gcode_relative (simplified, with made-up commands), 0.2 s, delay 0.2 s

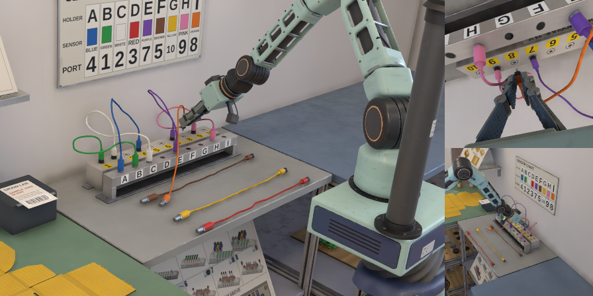R 696 -96 114, 71 3 -70, -1 100 4, 12. Base. Camera -614 1305 855, 59 -70 -39, -74 -67 9

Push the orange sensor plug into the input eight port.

G91 G1 X-2.0 Y-0.1 Z-7.5 A-0.2 B-0.1 C0.0 S0.0
